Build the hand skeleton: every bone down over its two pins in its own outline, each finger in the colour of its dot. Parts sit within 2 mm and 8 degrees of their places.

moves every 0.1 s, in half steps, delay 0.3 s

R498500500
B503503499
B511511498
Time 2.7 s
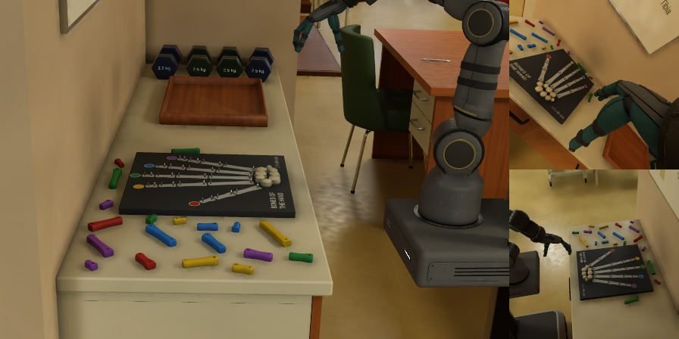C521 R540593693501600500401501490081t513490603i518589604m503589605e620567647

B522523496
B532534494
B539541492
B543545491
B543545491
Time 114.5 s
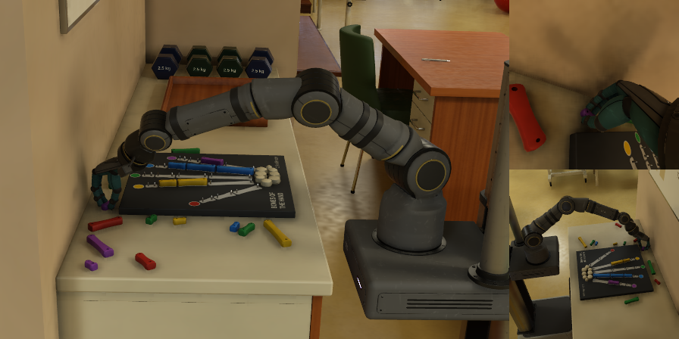C521 R430663621493600504414492551012t513526605i518550606m503551605e531596598

Ri500493497
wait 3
R499496502
R499488502
R502478501
R507468502
R513462501
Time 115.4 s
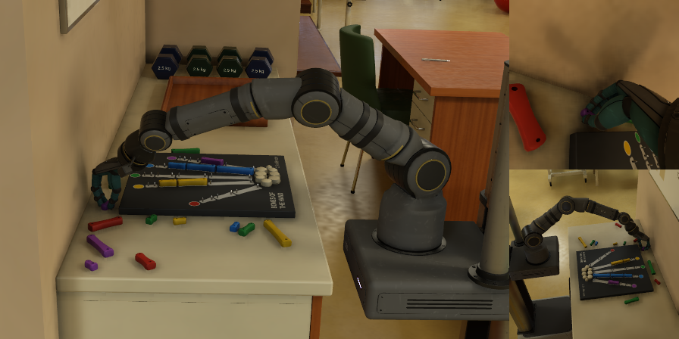C521 R430663621493600504414492551010t513528605i518549605m503552605e531596598

R514458505
R516466512500506500500
R517478524500514500500
R523488539500524500500
R530492552500532500500
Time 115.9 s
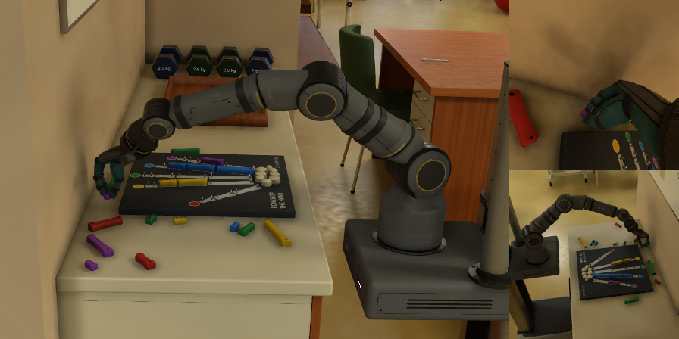C521 R431656621493600504415492551010t513528605i518549605m503552605e533592598

R537492562500538500500
R541492570500542500500
R542492572500542500500
R541494574500544500500
R540494572500544500500
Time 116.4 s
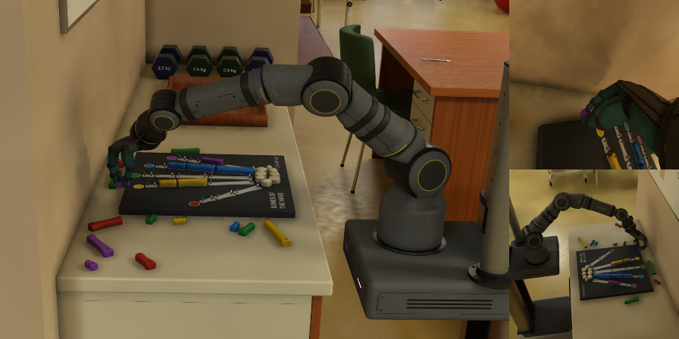C521 R437654630493600505426492567010t513528605i518549605m503552605e535590597

R540494572499544498500
R542494572501544498500
R542496572502544499500
R544500573502544499500
R544500573500544500500
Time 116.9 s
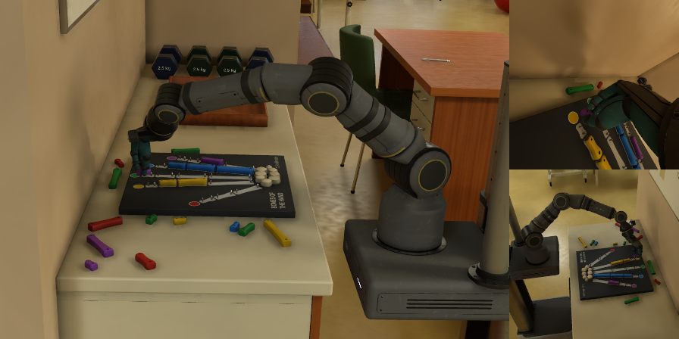C521 R446652645495600507451492587010t513528605i518549605m503552605e535590597

R544500573500544500500
R542498574500544500500
R542500574500544500500
R541500576500542500500
R541502574500542500500
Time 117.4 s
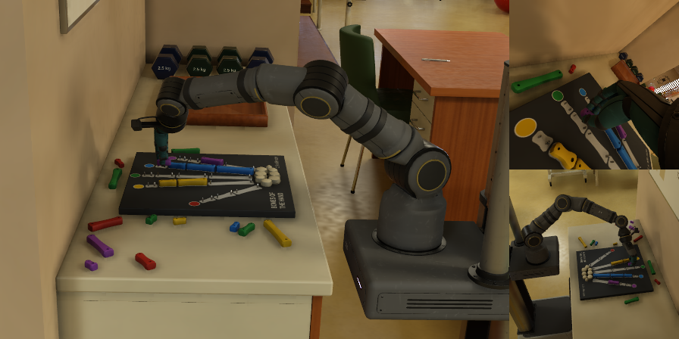C521 R454652659498600508477492597010t513528605i518549605m503552605e533592599

R540502572500542500500
R538502566499542498500
R535502563500540500500
R529502554500532500500
R524504543500524500500
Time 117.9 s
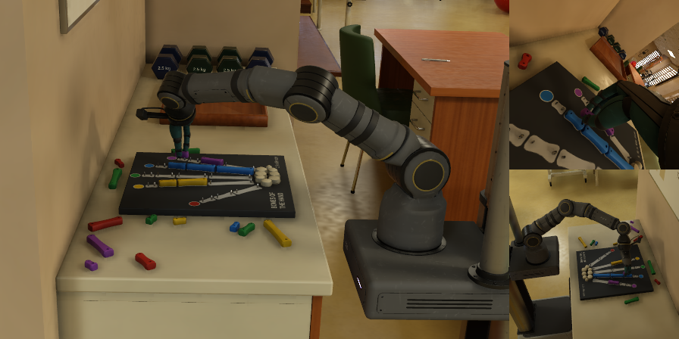C521 R463652675500600508511492599010t513528605i518549605m503552605e529596605

R515506525500514500500
R509510512
R503514503
R502514499
R500514500
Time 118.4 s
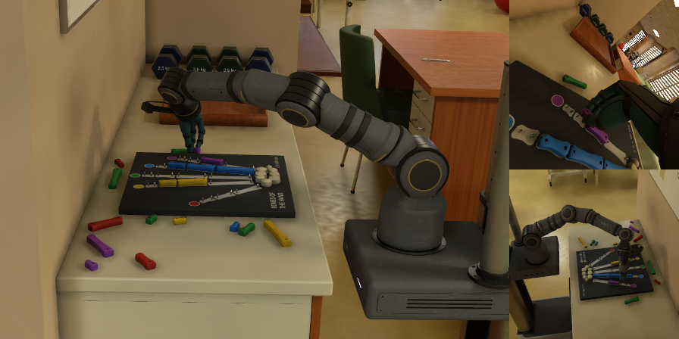C521 R468653685502600508531492595010t513528605i518549605m503552605e526601612

R500510500
hold
hold
hold
R501500502
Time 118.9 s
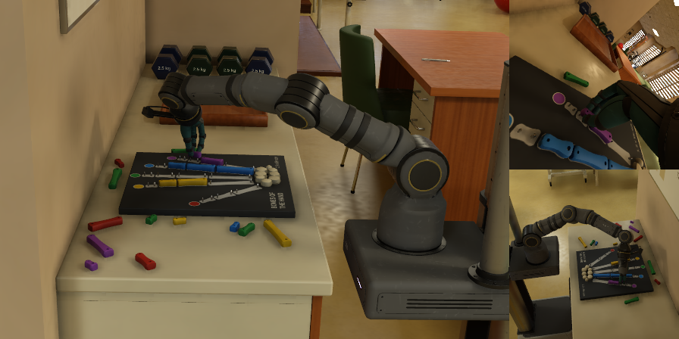C521 R469656685502600508531492595010t513528605i518549605m503552605e526602612

R501502502499498498500
hold
R500504500
R500504500502498499500
R500506500
R500506500
R500506500
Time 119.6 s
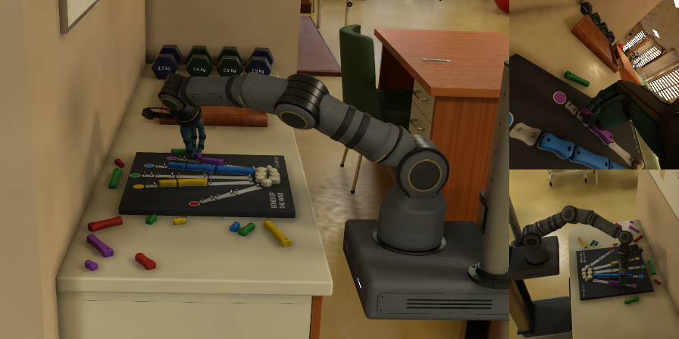C521 R469657685503600508530492595010t513528605i518549605m503552605e526602612

hold
hold
hold
R502502501
R502504501
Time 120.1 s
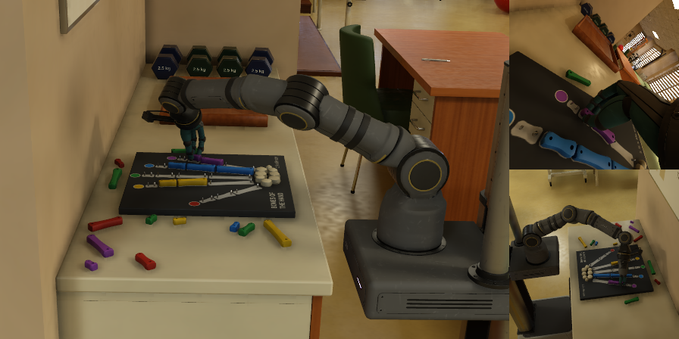C521 R469658685503600509529491595010t513528605i518549605m503552605e526602612

R502506501
R501506502
hold
hold
hold
Rt500505498i500497499m500499499
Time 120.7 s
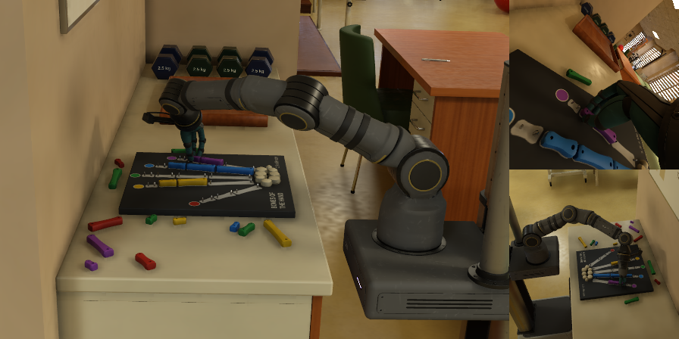C521 R469659685503600509529491595010t513528605i518549605m503551605e526602611

R502500499t500501500i500500501m500500501
R500498500t500499500i500501500m500501500
R500496500t500499500i500502500m500502500
R500492500t500498499i500502499m500503499
R500484500t500497500i500503500m500503500
R500472500t500494500i500506500m500505500
R499466498
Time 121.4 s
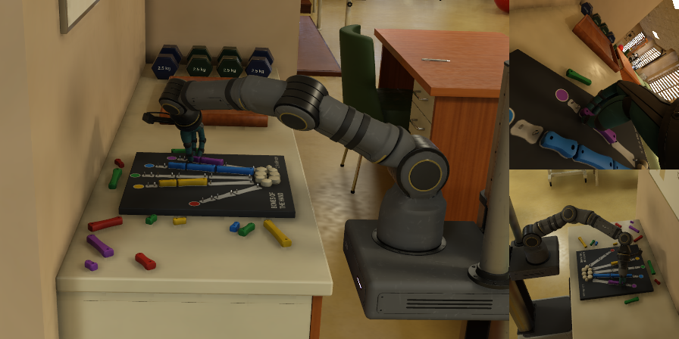C521 R469659685503600509529491595013t513526605i518551606m503552605e526602611

R500472500
Rt500499500m500501501
R500494500
hold
hold
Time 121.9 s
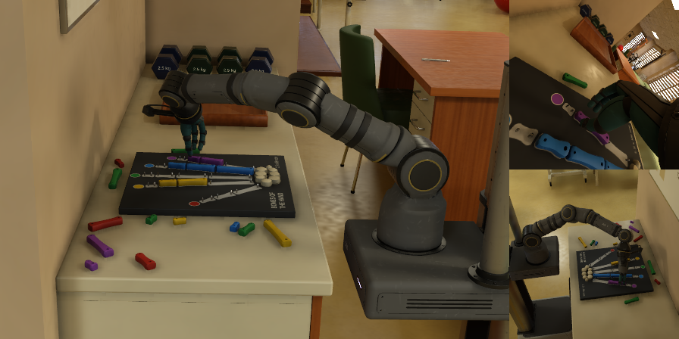C521 R469654685503600509529491595024t513521605i518557605m503558605e526601612

hold
R493496483498496501500t500498500i499502500m500502500
R486492464498490501500i499503500
R475490438498482501500
R468488420500476500500
R463490407500470500500
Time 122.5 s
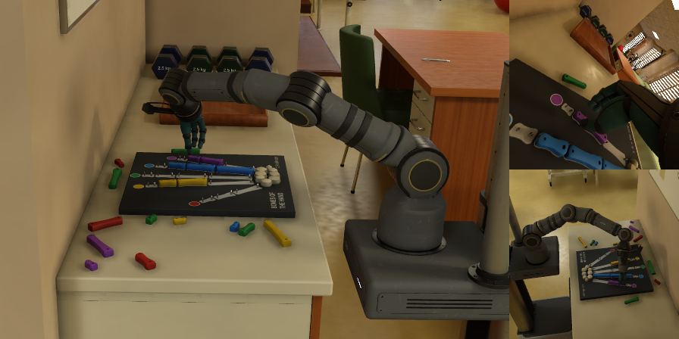C521 R469653684503600508529491595025t513520605i518558605m503558606e527600612

R460488399500468500500
R459488395498466501500
R461488392498466501500
R461492392498466501500
R458496391498466501500
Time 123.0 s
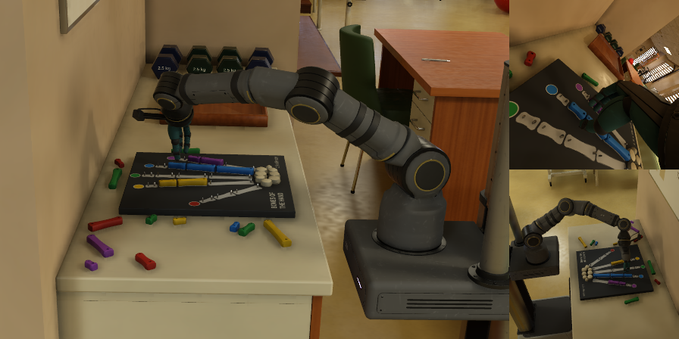C521 R462651666501600508510492599029t513519605i517560605m503560606e530596602

R456502392498466501500
R456504392498466501500
R458504391498466501500
R460506391498466501500
R460508391500466500500
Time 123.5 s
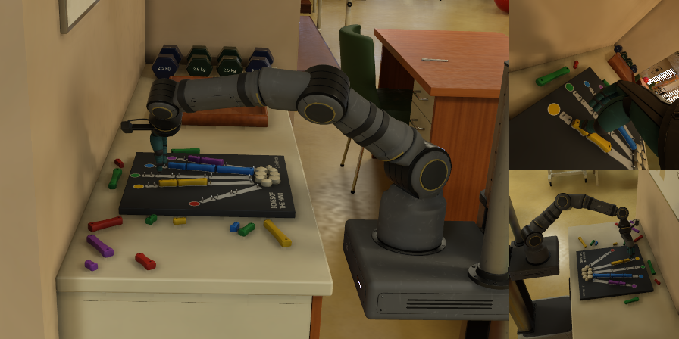C521 R453650643499600507485493599029t513519605i517560605m503560606e534593594

R460510389500466500500
R458512389498466499500
R460512391498466499500
R460512397498468501500
R464512406498470501500
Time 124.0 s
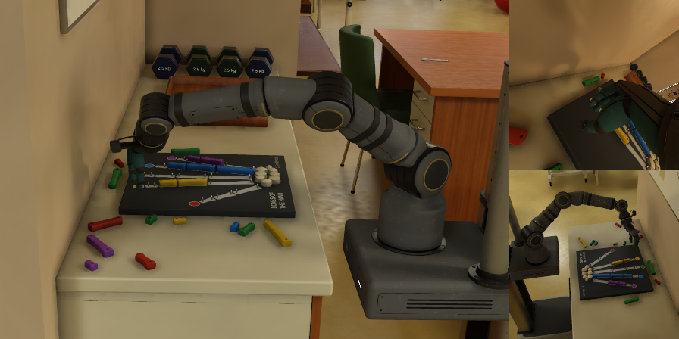C521 R445651620497600507461493592029t513519605i517560605m503560606e535594588

R469512421498476501500
R476512440498480501500
R484508463
hold
hold
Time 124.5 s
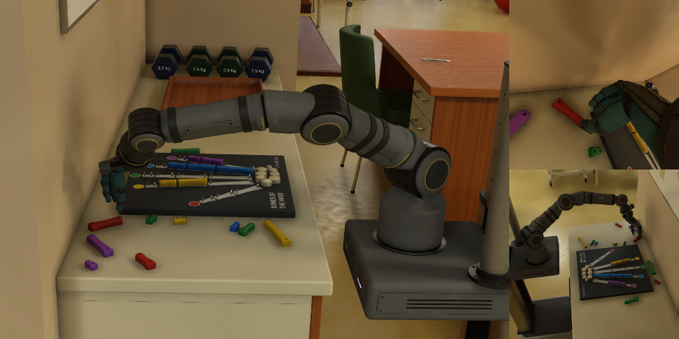C521 R437654600497600505443494582029t513519605i517560605m503560606e534600584

hold
hold
R496504509t500502500i500498500m500498500
R492510517499500498500
R491516521
R491520519
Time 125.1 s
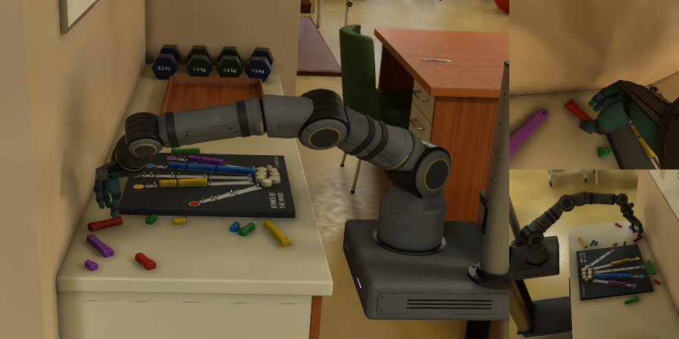C521 R436655596496600504440494580029t513519605i517560605m503560606e533602583

R495524512
R498528507
R501528504
R501522502
R500514500
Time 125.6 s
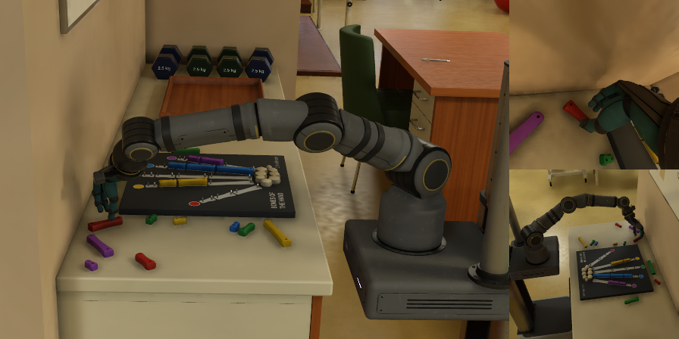C521 R434659599497600504440495580025t513521605i517558605m503558606e531604585

R501510502
hold
R501502502
hold
hold
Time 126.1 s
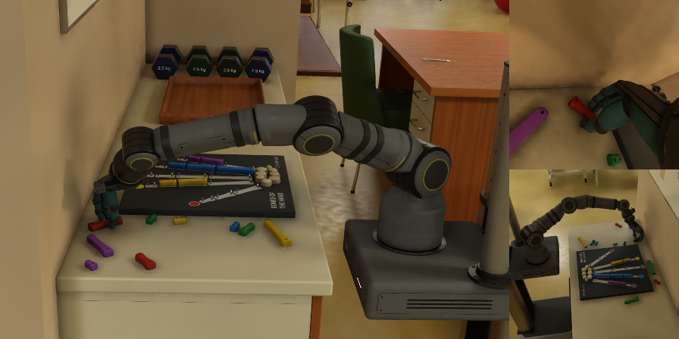C521 R434663599497600504440495580025t513521605i517558605m503558606e530605584

Rt499505500i500495500m500494500
hold
R501500502t500505500i500495500m500494500
Rt500505500i500495500m500494500
Rt500505500i500495500m500494500
Rt500502500i500495500m500498500
Rt500503499i500499500m500498499
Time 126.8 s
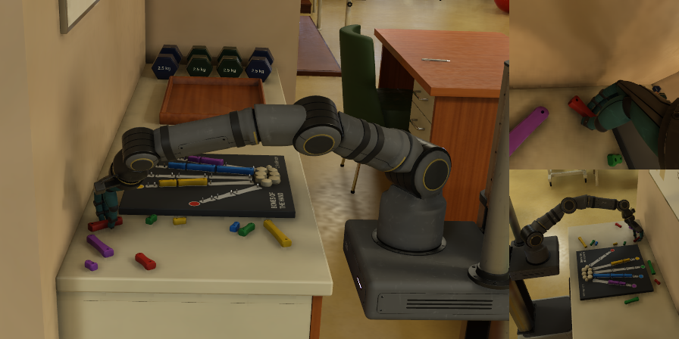C521 R434663599497600504440495580015t513525605i517553605m503552606e530605584

Rt500507498i500497499m501497498
Rt501512497i500495498m501495498
Rt501512497i500494498
Ri500494498m500495498
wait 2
R501494502
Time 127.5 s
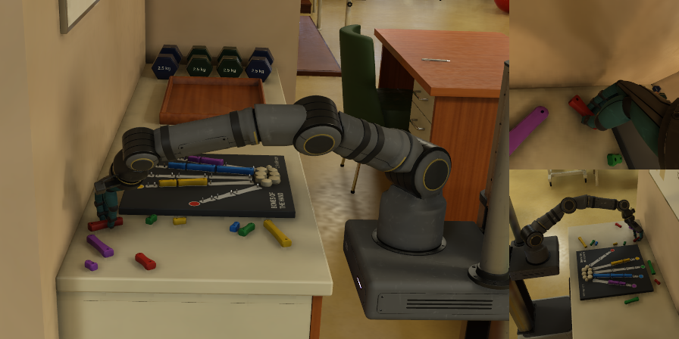C521 R434663599497600504440495580011t513527605i518550606m503550606e530605584

R501488502
R505478503
R509468502
R515460502
R518458504
R519468507500494500500
R517480510500486500500
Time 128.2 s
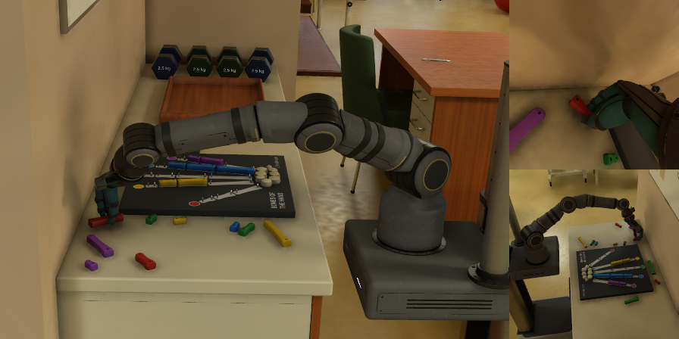C521 R435660600497600504440495580011t513527605i518550606m503550606e531603584

R520492513500474500500
R523494517500466500500
R528496521500460500500
R533496522500456500500
R535496522500454500500
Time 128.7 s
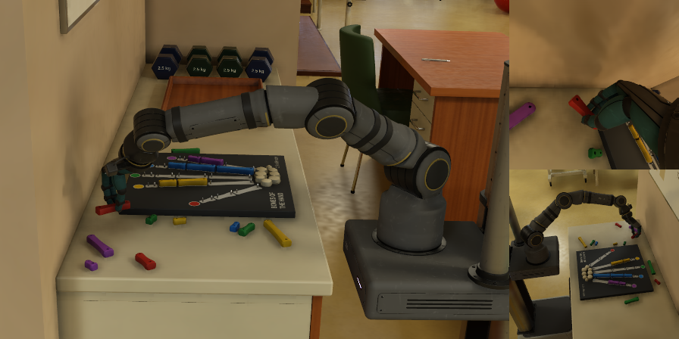C521 R438655601496600504436495577011t513527605i518550606m503550606e536596584

R535496522499454498500
R533494524499454498500
R533496524499454498500
R533496522500452500500
R533498522500452500500
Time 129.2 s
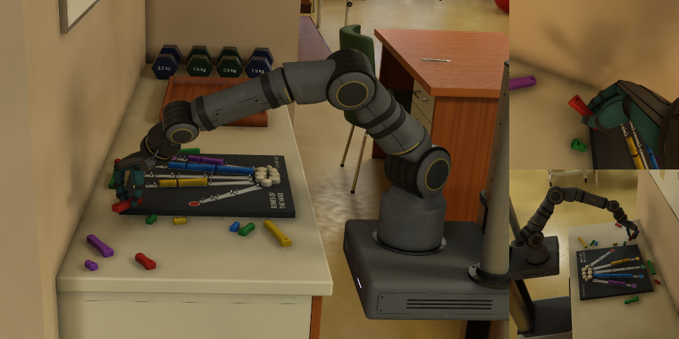C521 R445654605495600503415494552011t513527605i518550606m503550606e545583590

R532496520500454500500
R533496522500454500500
R532496520498454501500
R533496522498452499500
R531496523499452498500
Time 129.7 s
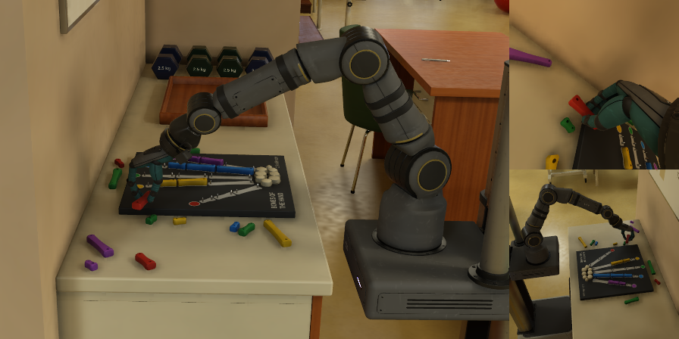C521 R452653610495600501402495520011t513527605i518550606m503550606e552575603

R531494525499452498500
R533494524500452500500
R533496524498452501500
R533496524500452500500
R531498525500452500500
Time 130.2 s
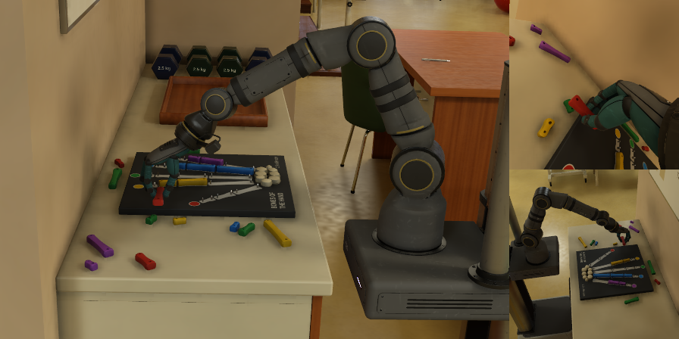C521 R458653614495600500401495486011t513527605i518550606m503550606e557573617

R529498523500452500500
R531500523498452501500
R531500523498452501500
R531500523500452500500
R531500525499454498500
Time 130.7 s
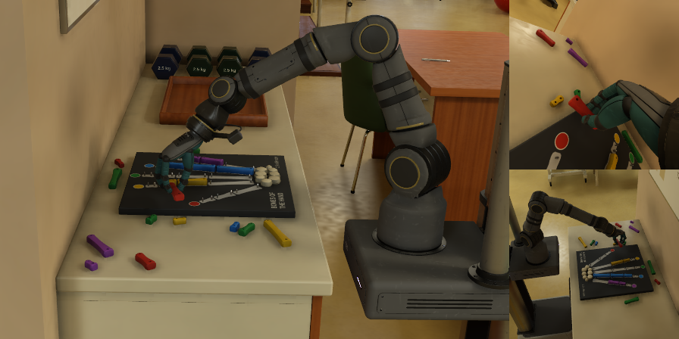C521 R465652619495600498411495454011t513527605i518550605m503550606e560573626

R531500525499454498500
R533498524499454498500
R533498522500452500500
R533498522500452500500e490514517
R531498523500454500500
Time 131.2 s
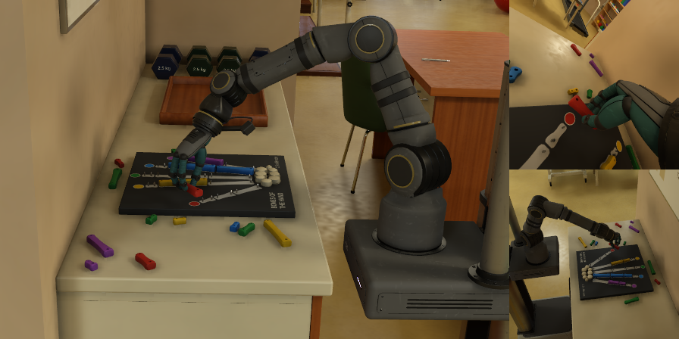C521 R471652624496600496432495427011t513527605i518550605m503550606e560575632

R531500523499454498500
R530498521499454498500
R533500522499452498500
R533500522500452500500
R533500522500454500500
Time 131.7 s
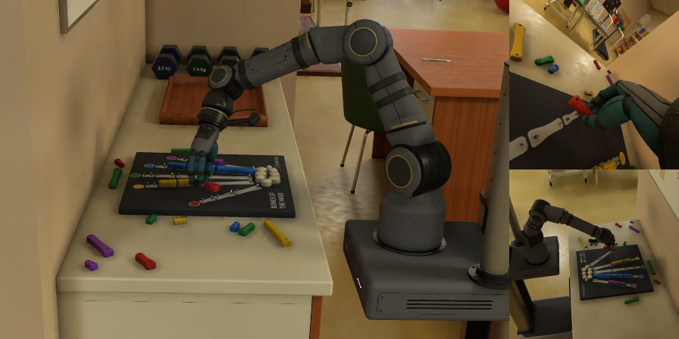C521 R478652629497600495461494408011t513527605i518550605m503550606e558578636

R530500521500454500500
R530500521499454498500
R530500521500452500500
R530500521502452499500
R531500523502454499500
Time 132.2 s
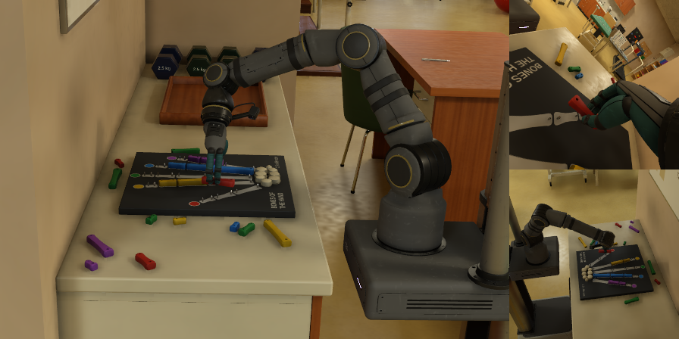C521 R484652633499600495490494401011t513527605i518550605m503550606e555581640

R531502523501454498500
R533502522499454498500
R532500520500452500500
R532500518500452500500
R530500519500456500500
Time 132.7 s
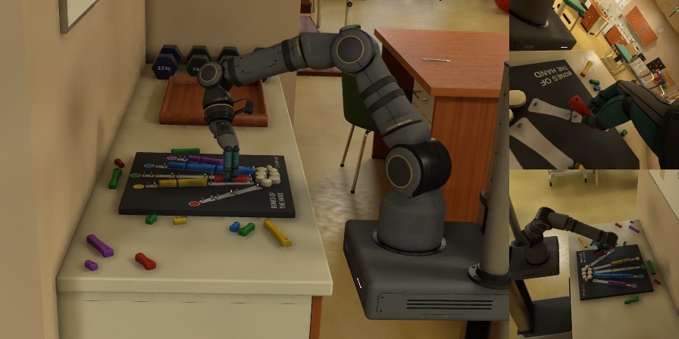C521 R491652637501600495527495404011t513527605i518550605m503550606e553584643

R527502517499458498500
R523502515500466500500
R518504512502472499500
R510508508
R505512503
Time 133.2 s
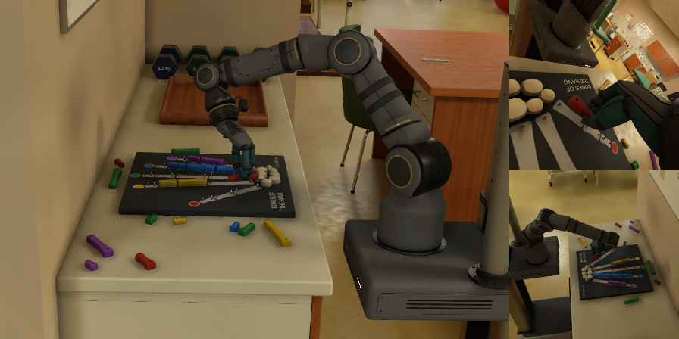C521 R498652641503600495557494418011t513527605i518550605m503550606e552585643

R502514499
R500514500
R500510500
hold
R500502500
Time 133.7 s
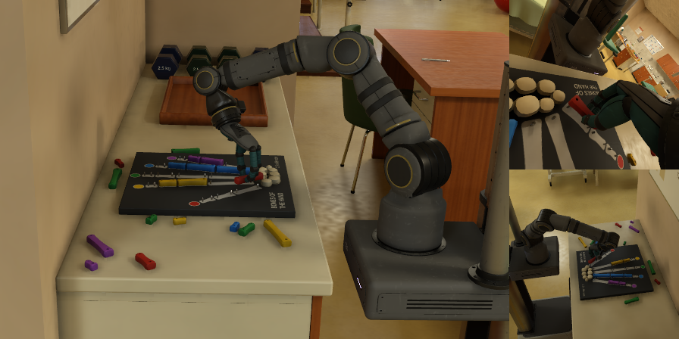C521 R500653643503600496567495426011t513527605i518550605m503550606e552585643

hold
hold
R498502501
R498504501
hold
hold
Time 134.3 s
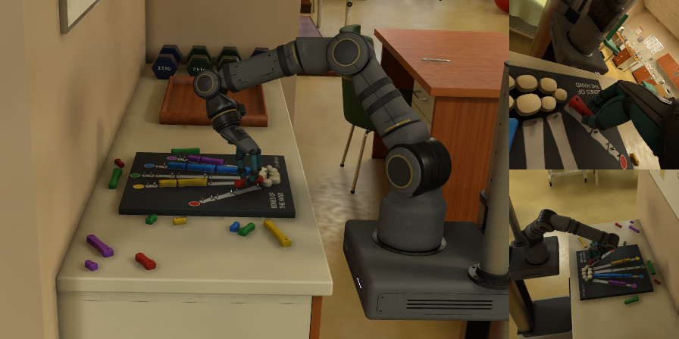C521 R500655643503600496567495426011t513527605i518550605m503550606e551586644

hold
R499502498
R497502497
hold
R498502499
R500502500
hold
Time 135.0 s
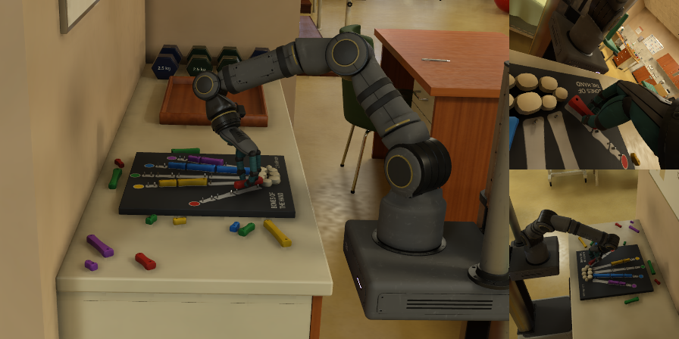C521 R500656643503600496567495426011t513527605i518550605m503550606e551586644

R502504499
R500506500
R500508500
R500506500
hold
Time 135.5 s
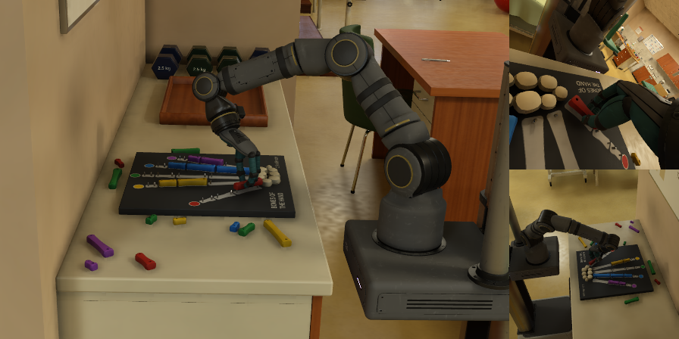C521 R500657642503600496567495426011t513527605i518550605m503550606e551586644

R500502500
hold
hold
hold
hold
hold
